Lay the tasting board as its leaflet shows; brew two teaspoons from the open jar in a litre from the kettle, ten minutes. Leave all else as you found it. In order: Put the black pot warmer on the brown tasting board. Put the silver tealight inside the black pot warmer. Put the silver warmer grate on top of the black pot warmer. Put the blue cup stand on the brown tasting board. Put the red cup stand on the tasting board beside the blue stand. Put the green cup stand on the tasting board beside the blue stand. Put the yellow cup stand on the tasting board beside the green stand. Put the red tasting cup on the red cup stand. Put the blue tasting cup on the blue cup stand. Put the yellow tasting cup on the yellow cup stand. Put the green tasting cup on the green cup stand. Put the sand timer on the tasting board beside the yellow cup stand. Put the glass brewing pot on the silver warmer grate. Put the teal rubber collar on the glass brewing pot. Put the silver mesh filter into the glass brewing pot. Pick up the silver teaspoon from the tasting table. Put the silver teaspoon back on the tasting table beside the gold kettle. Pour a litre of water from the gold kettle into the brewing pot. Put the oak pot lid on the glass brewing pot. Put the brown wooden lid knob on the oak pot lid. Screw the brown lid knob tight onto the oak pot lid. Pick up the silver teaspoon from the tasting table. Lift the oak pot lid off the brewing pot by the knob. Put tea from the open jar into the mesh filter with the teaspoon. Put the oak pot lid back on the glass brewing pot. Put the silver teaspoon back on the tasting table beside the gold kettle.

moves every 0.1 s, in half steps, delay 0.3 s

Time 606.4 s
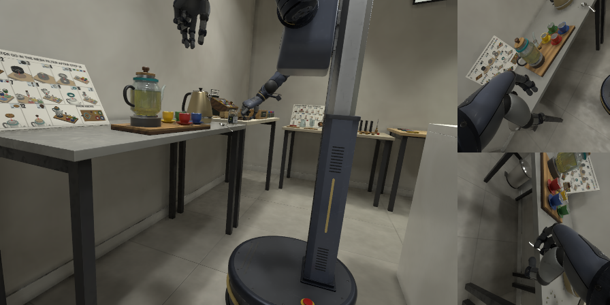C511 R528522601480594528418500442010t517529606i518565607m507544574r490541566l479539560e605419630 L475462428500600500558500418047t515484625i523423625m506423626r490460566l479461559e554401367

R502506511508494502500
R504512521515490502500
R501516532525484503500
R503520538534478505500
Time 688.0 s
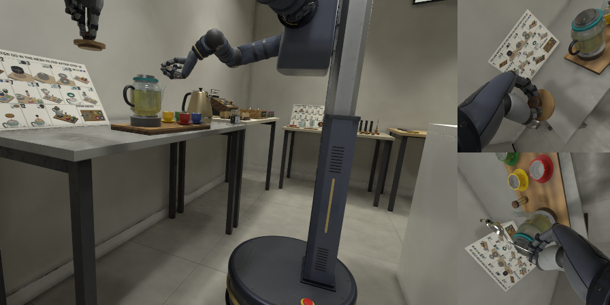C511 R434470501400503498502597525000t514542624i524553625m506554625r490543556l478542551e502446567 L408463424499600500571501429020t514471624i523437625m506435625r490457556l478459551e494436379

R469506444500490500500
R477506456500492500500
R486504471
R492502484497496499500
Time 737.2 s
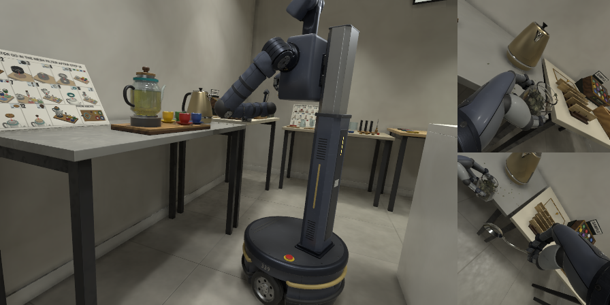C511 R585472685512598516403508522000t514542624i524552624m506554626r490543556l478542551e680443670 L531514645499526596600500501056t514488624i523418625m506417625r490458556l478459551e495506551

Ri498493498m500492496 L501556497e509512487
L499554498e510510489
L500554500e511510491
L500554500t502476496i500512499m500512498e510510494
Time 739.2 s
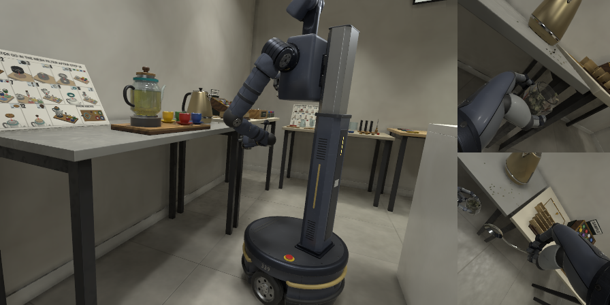C511 R584473685512598516403508522000t514542624i523553625m507554625r490543556l478542551e679445671 L533555640499526597600500501056t515489625i524418625m506417625r490457556l478459551e506516545

R412528480 L473498505
R408528478 L472498504
R408528478 L472496504
R410528477500498500500 L473496505
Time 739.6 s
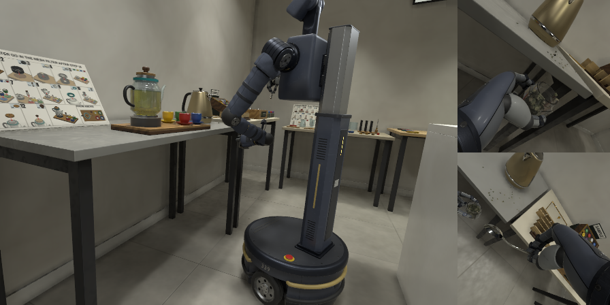C511 R572477682511598515403508522000t514542624i523553625m507554625r490543556l478542551e664459680 L529555641499526597600500501056t515489625i524418625m506417625r490457556l478459551e504515544

R409530479 L472498504e481486500
R409530479 L473498503
R409532479 L481498503
R412534480 L489498502
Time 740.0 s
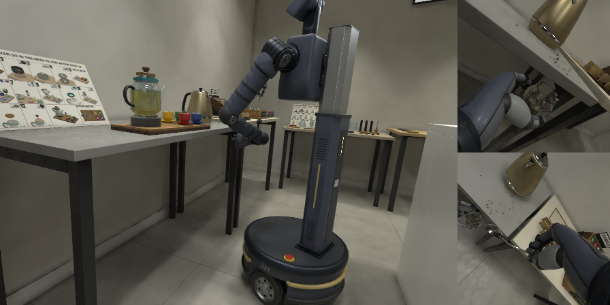C511 R551483678512598515403509521000t514542624i523553625m507554625r490543556l478542551e639471686 L523554642499526597600500501056t515489625i524418625m506417625r490457556l478459551e501514543

R416542482 L496498500
R419550485
R427560489
R434570492
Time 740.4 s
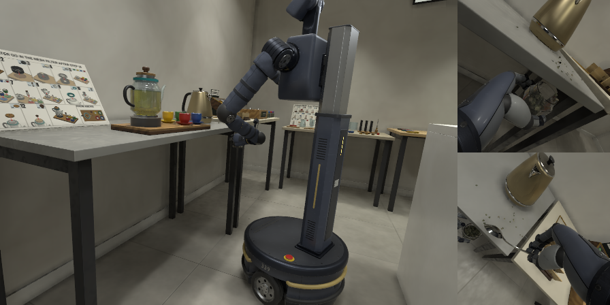C511 R529492673512598515403509521000t514542624i523553625m507554625r490543556l478542551e615478684 L519554643499526597600500501056t515489625i524418625m506417625r490457556l478459551e499512543

R440578495501498502500 L502498499500502500500
R448578497e476526480
R468566499e490520485
R487548501
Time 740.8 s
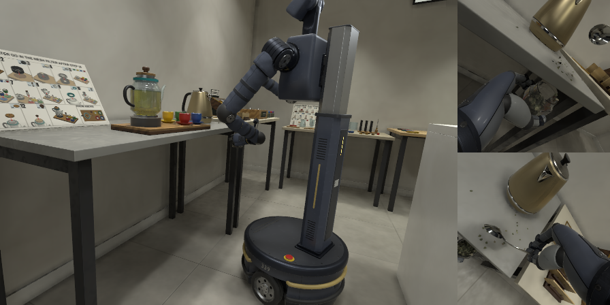C511 R514507671512598516403509520000t514542624i523553625m507554625r490543556l478542551e604484679 L519554643500526597600500500056t515489625i524418625m506417625r490457556l478459551e499512543

R498532501
R502520499
R501508502
hold
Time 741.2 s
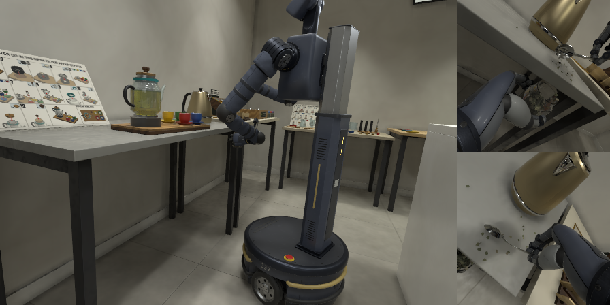C511 R509517670512598516402509520000t514542624i523553625m507554625r490543556l478542551e602487677 L519554643500526597600500500056t515489625i524418625m506417625r490457556l478459551e499511543

hold
hold
R502502499498502504500
R503504501494502506500
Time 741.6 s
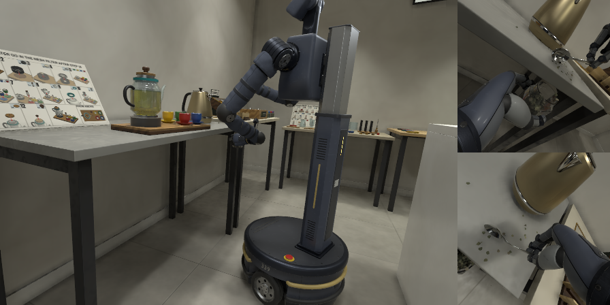C511 R509519671512598516402508520000t514542624i523553625m507554625r490543556l478542551e603488676 L519554643500526597600500500056t515489625i524418625m506417625r490457556l478459551e499511543

R507508503492504510500
R508512505491506513500
R507514503491506513500
R506512501494504509500
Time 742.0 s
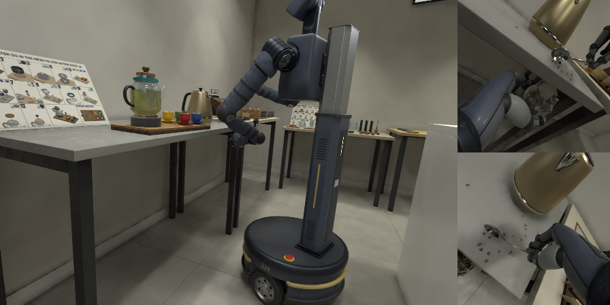C511 R509520670509599513402506521000t514542624i523553625m507554625r490543556l478542551e605489676 L519554643500526597600500500056t515489625i524418625m506417625r490457556l478459551e499511543

R504510500
R503506498498500501500
R511504495
R520502494
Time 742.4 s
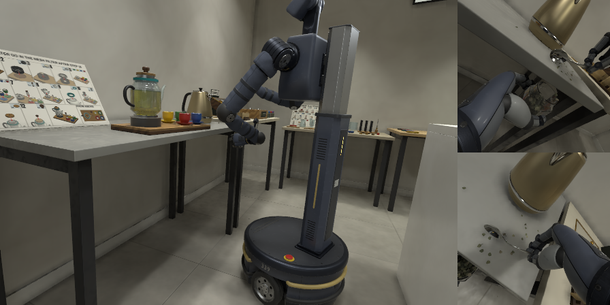C511 R510523671502600508403500525000t514542624i523553625m507554625r490543556l478542551e610492675 L519554643500526597600500500056t515489625i524418625m506417625r490457556l478459551e499511543

R525500494
R526498496
R524500497
R523500499
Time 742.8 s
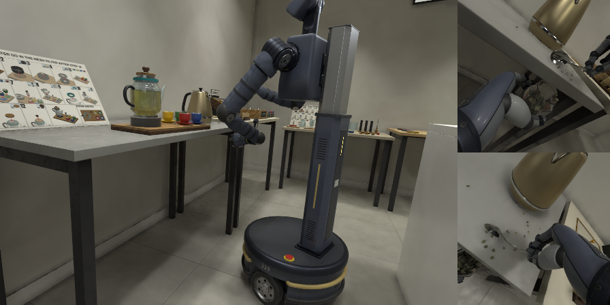C511 R513524670501600507403500524000t514542624i523553625m507554625r490543556l478542551e613493675 L519554643500526597600500500056t515489625i524418625m506417625r490457556l478459551e499511543

R522500498
R521500496
R516498495
R510500496
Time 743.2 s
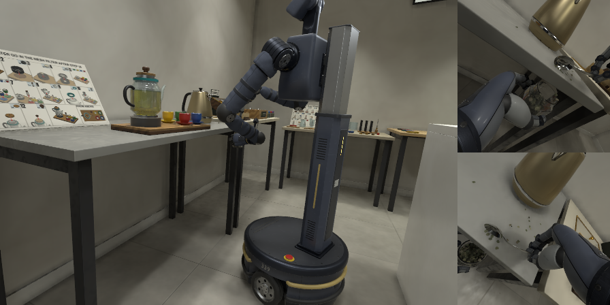C511 R518524670501600507403500524000t514542624i523553625m507554625r490543556l478542551e618493676 L519554643500526597600500500056t515489625i524418625m506417625r490457556l478459551e499511543

R505500497
hold
hold
hold
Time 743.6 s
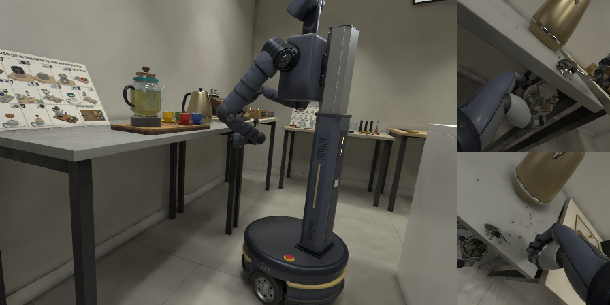C511 R522524669501600507403500524000t514542624i523553625m507554625r490543556l478542551e621493676 L519554643500526597600500500056t515489625i524418625m506417625r490457556l478459551e499511543

hold
hold
hold
hold
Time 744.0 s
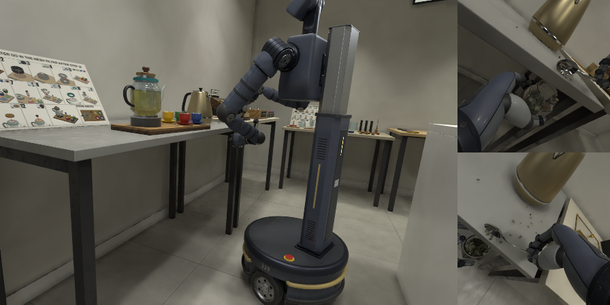C511 R522524669501600507403500524000t514542624i523553625m507554625r490543556l478542551e621493676 L519554643500526597600500500056t515489625i524418625m506417625r490457556l478459551e499511543

hold
L501500502
R502498499502500499500 L503500505
R505496497503500498500 L503498505502498499500
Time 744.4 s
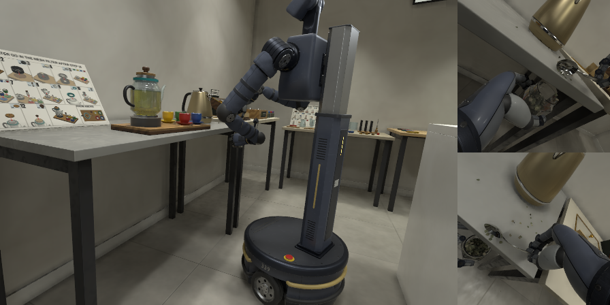C511 R522524669501600507403500524000t514542624i523553625m507554625r490543556l478542551e621493676 L519554643500526597600500500056t515489625i524418625m506417625r490457556l478459551e499511543

R508496495504500500500t503515494i499492496 L501498502
R510498496504500500500 L500498500500500500500
R510500496
R508498495
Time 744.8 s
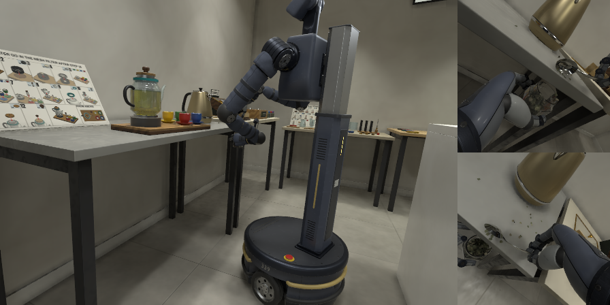C511 R522523668502600509403500524000t514542624i523553625m507554625r490543556l478542551e622493677 L520554644499525597600500501056t515489625i524418625m506417625r490457556l478459551e499512544

R510498494t503515495i498494498 Lt502475496i499513499m500514498
R510498496
R510500496
R507500496i498492497
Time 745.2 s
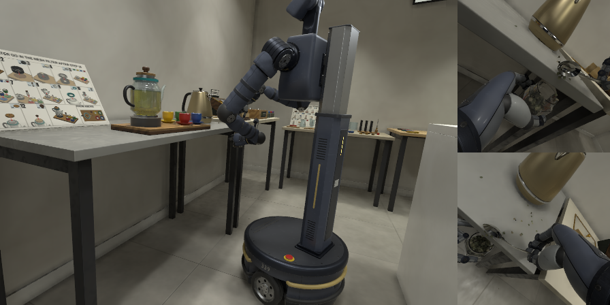C511 R525523667502599510403500524000t514542624i524552625m507554625r490543556l478542551e623493677 L519554644499526597600500501056t515489625i524418625m506417625r490457556l478459551e499512544

R503500498
R502500499
hold
hold
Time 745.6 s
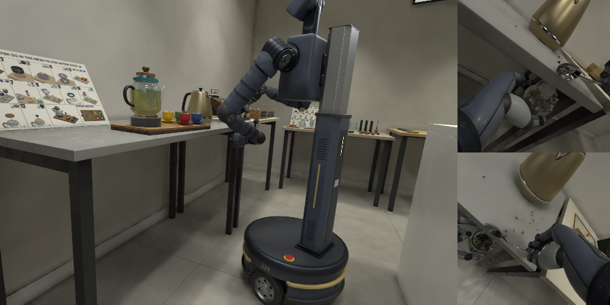C511 R526523667502599510403500524000t514542625i524553625m507554625r490543556l478542551e624493677 L519554644499526597600500501056t515489625i524418625m507417626r490457556l478459551e499512544

R500494500502500499500 L502500503
R500488500 L505500508
R495480503503500498500 L509500518
R485474510505500497500 L511500521
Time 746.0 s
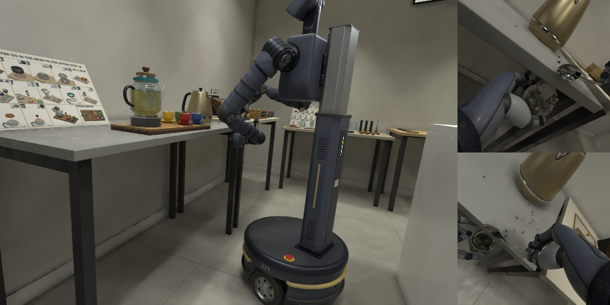C511 R526523667503599510403500524000t514542625i524553625m507554625r490543556l478542551e625493677 L519554644499526597600500501056t515489625i524418625m507417626r490457556l478459551e499512544

R464478522507500496500 L509498518
R446486531510500496500 L506498513
R438490537511500495500
R439492538511500495500
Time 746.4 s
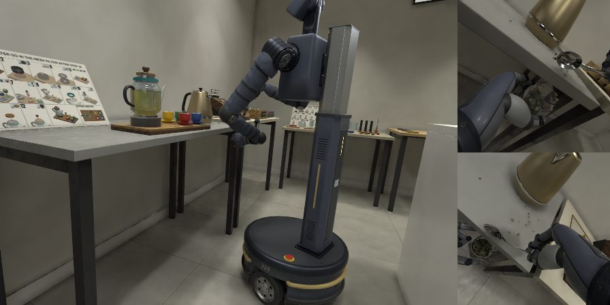C511 R524518669504599513403501524000t514542625i524553625m507554625r490543556l478542551e621491678 L522554648500526597600500501056t515489625i524418625m507417626r490457556l478459551e501513546

R439490538510500496500e441478500
R442492536510500496500
R451498531509500499500
R464506522507500500500
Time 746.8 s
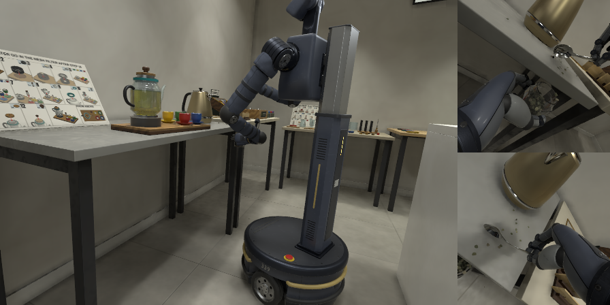C511 R509516678509597522403503525000t514542625i524553625m507554625r490543556l478542551e605487677 L522554649499526597600500501056t515489625i524418625m507417626r490457556l478459551e502513548

R485514510
R502516499
R516514495498500501500
R522506493497500502500
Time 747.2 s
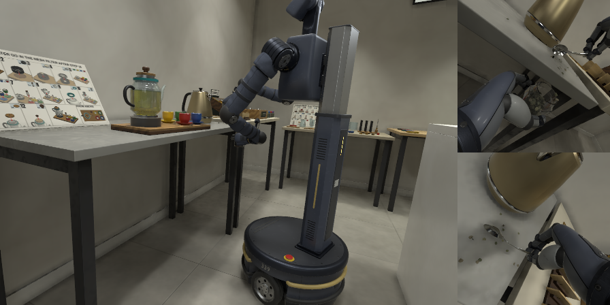C511 R501517683510596526403503525000t514542625i524553625m507554625r490543556l478542551e598485676 L522554649499526597600500501056t515489625i524418625m507417626r490457556l478459551e502513547

R524502492497500502500
R522502491497500502500
R522504491496500500500
R521502492496500500500
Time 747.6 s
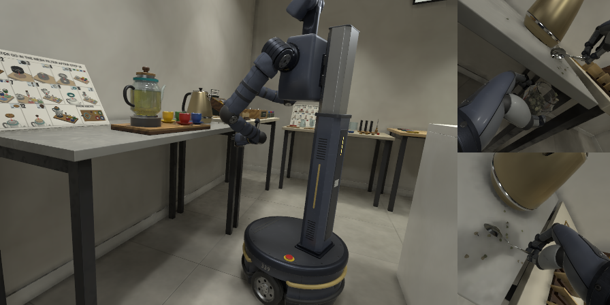C511 R505519682509597524403502525000t514542625i524553625m507554625r490543556l478542551e602487676 L522554649499526597600500501056t515489625i524418625m507417626r490457556l478459551e502513547

R522504493496500500500
R525504494494500502500
R525504494495500503500
R523504495495500503500
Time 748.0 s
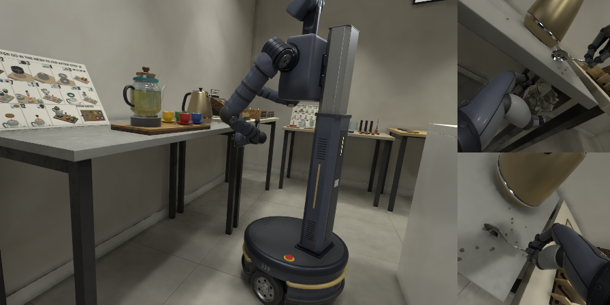C511 R509520680508597521403503525000t514542625i524553625m507554625r490543556l478542551e607489677 L522554649499526597600500501056t515489625i524418625m507417626r490457556l478459551e502513547

R522504493494500502500
R522502493494500502500 L500500500
R522504493494500502500
R524504492
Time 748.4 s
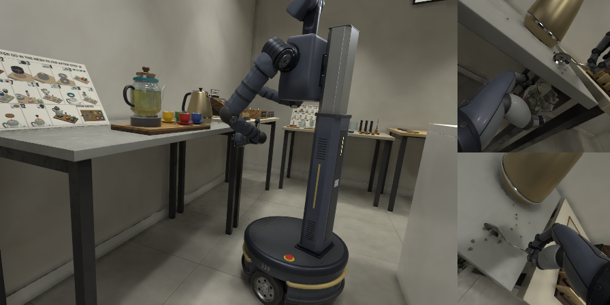C511 R514521679506598517403502525000t514542625i524553625m507554625r490543556l478542551e613490678 L522554649499526597600500501056t515489625i524418625m507417626r490457556l478459551e502513547

R522504491497500502500
R522504491497500502500
R521502492496500500500
R519502493496500500500
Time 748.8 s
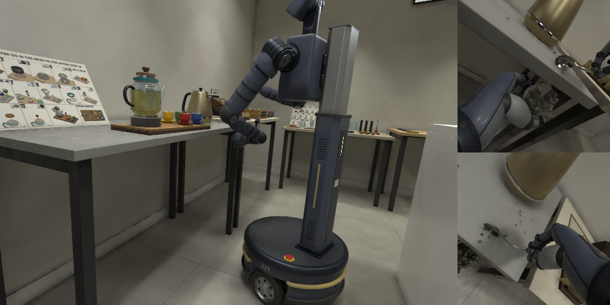C511 R519522677505599514403501524000t514542625i524553625m507554625r490543556l478542551e617491678 L522554649499526597600500501056t515489625i524418625m507417626r490457556l478459551e502513548

R515502493497500502500
R508502495
hold
R502500499
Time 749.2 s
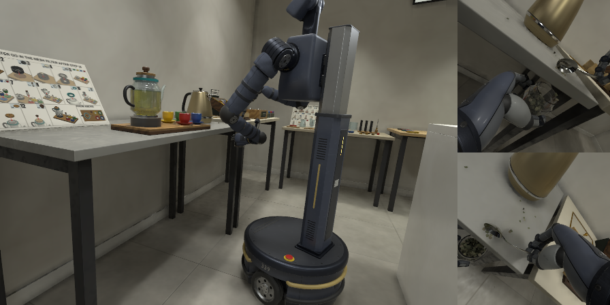C511 R523523675503599511403501524000t514542625i524553625m507554625r490543556l478542551e623491678 L522554649499526597600500501056t515489625i524418625m507417626r490457556l478459551e502513548

hold
hold
hold
hold
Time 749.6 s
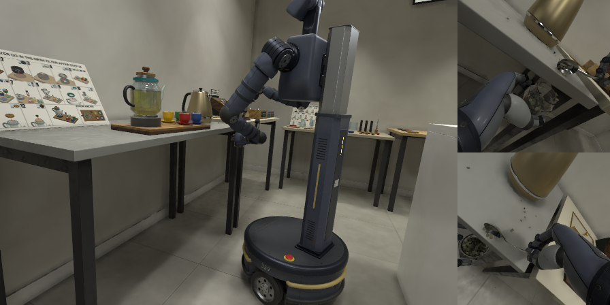C511 R524523675503599511403500524000t514542625i524553625m507554625r490543556l478542551e623491678 L522554649499526597600500501056t515489625i524418625m507417626r490457556l478459551e502513548

hold
hold
hold
L501498497
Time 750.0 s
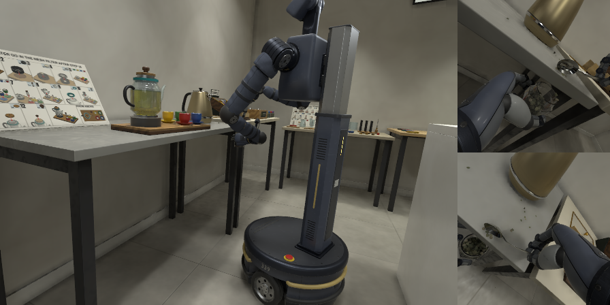C511 R524523675503599511403500524000t514542625i524553625m507554625r490543556l478542551e624491678 L522554649499526597600500501056t515489625i524418625m507417626r490457556l478459551e502513548

R503500498 L501498497498502501500
R507500496
R508498495 L499498498500500500500
R508498495
R510500494
R510500494
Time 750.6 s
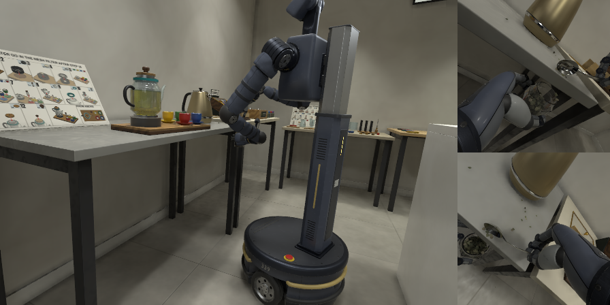C511 R525523674503599511403500524000t514542625i524553625m507554625r490543556l478542551e624491678 L522554649500526596600500500056t515489625i524418625m507417626r490457556l478459551e502513547

R510498494
R510500496e508492505
R510500496
R507498496
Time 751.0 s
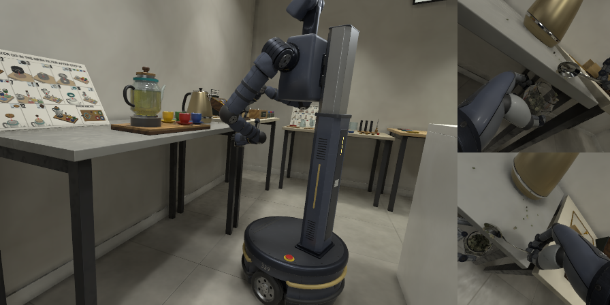C511 R527523673503599511403500524000t514542625i524553625m507554625r490543556l478542551e626492678 L522554649500526596600500500056t515489625i524418625m507417626r490457556l478459551e502513547

hold
R502500499
hold
hold
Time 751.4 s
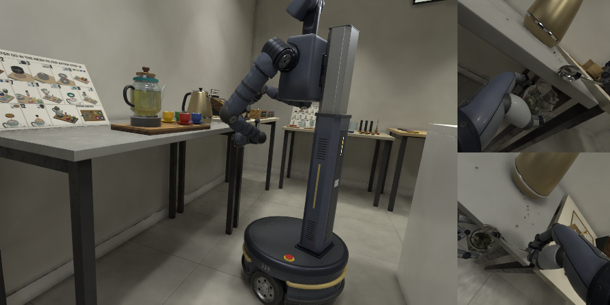C511 R528523672503599511403500524000t514542625i524553625m507554625r490543556l478542551e628491678 L522554649500526596600500500056t515489625i524418625m507417626r490457556l478459551e502513547

hold
R500498500
R500494500502500499500 L502498503
R500488500 L504498510
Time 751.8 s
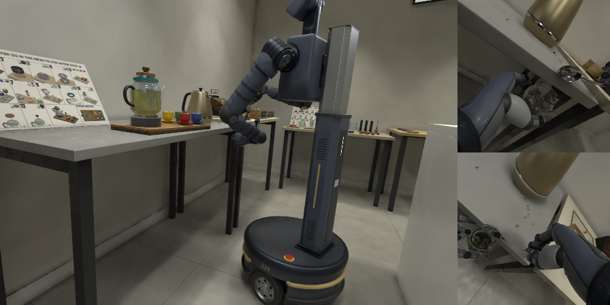C511 R529523672503599511403500524000t514542625i524553625m507554625r490543556l478542551e628491678 L522554649500526596600500500056t515489625i524418625m507417626r490457556l478459551e502513547

R499478498503500498500 L507498515e506498517
R494472502506500498500 L510498520e509498522
R469476515508498497500 L509500522e513500520
R443484529510494496500 L508500521e513502518
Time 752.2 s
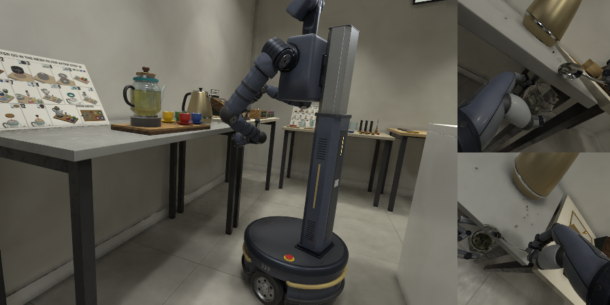C511 R529521673504599512403501524000t514542625i524553625m507554625r490543556l478542551e627490679 L522554650500526596600500500056t515489625i524418625m507417626r490457556l478459551e502513548

R430490535510490496500 L505500516e509502514
R426492537508490497500 L504498510
R426490537508492497500 L503498505
R428490536509492499500
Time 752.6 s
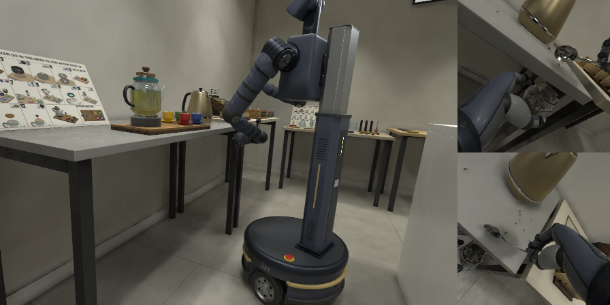C511 R520517677506598518402502522000t514542625i524553625m507554625r490543556l478542551e619488680 L524554655500526596600500500056t515489625i524418625m507417626r490457556l478459551e505513552

R428492536509490499500
R426494537509490499500
R426492537509492499500
R431494534509492499500
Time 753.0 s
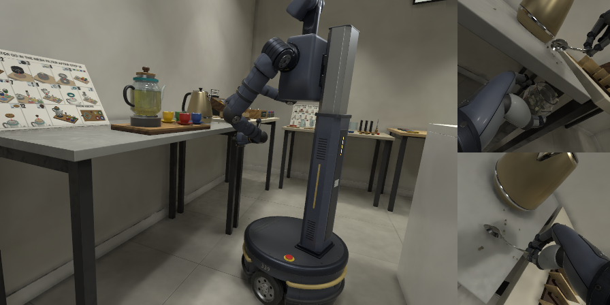C511 R504515686506597525401503515000t514542625i524553625m507554625r490543556l478542551e604485679 L525554656500526596600500500056t515489625i524418625m507417626r490457556l478459551e506513553

R453506523507494500500 L500498500502500499500
R477518512504496500500
R498520504 L502498499
R510516496501498502500
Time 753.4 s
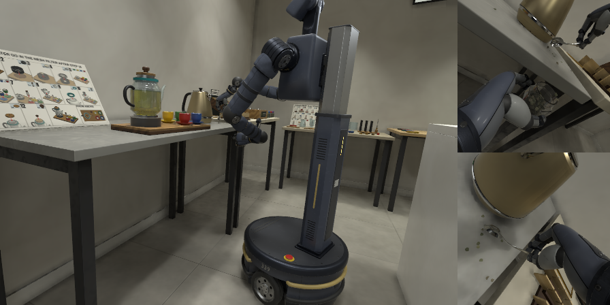C511 R488514694506595531400504508000t514542625i524553625m507554625r490543556l478542551e587479674 L524554656500526597600500500056t515489625i524418625m507417626r490457556l478459551e506513553

R519510493501496502500
R524502492500494500500i497492496m499493496
R525500494500500500500
R524498497500506500500
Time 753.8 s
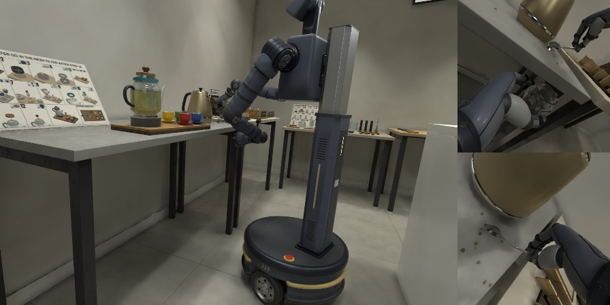C511 R489518694505594532400504506000t514542625i524553625m507554625r490543556l478542551e589481674 L525554656500526597600500500056t515489625i524418625m507417626r490457556l478459551e506513553

R524498497502508499500
R523498495502508499500
R524500497502508499500
R522498498500508500500
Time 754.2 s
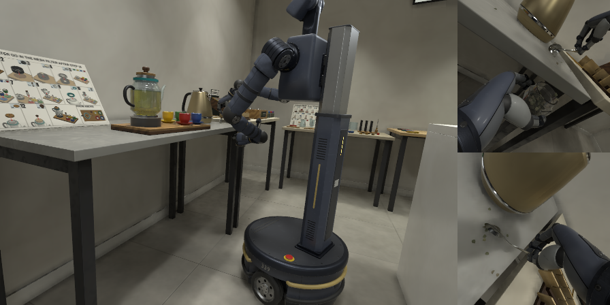C511 R493518693506594533400504508000t514542625i523553625m506553625r490543556l478542551e593482676 L525554656500526597600500500056t515489625i524418625m507417626r490457556l478459551e506513553

R512498497
R503500498500502500500
Rm499494497
hold
